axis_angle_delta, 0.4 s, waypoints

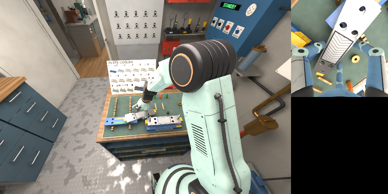R 442 208 53, -1 26 -97, 94 34 8, 78, tips 0 -48 147, 40 23 146, -40 23 146. Base. Head -5 49. Camera 46 204 680, 66 -5 -75, -8 -100 0

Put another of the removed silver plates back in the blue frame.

position: 0.0 0.0 0.0; gripper: 5.5; thumb: 0.0 1.2 -0.1; index: -1.1 -0.8 0.0; middle: 1.0 -0.7 0.0
base: 0.0 0.0 0.0
